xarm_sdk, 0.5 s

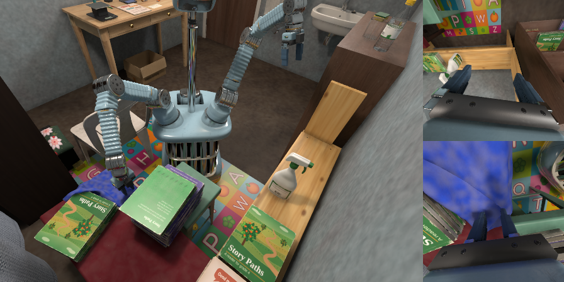R 519 -348 501, 1 2 -100, -72 70 0, 32. L 206 452 1010, 29 17 -94, -50 87 0, 94. Camera 1108 -85 1476, -66 14 -73, 13 99 7
right.set_servo_cartesian([519.3, -348.2, 500.7, 179.8, 1.4, -134.3])
right.set_gripper_position(290)
left.set_servo_cartesian([206.1, 452.0, 1010.4, 179.9, 19.9, -150.1])
left.set_gripper_position(850)

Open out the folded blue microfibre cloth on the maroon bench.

right.set_servo_cartesian([518.8, -347.1, 475.4, 180.0, 0.0, -135.3])
left.set_servo_cartesian([205.9, 452.1, 1010.4, 179.9, 19.9, -150.1])
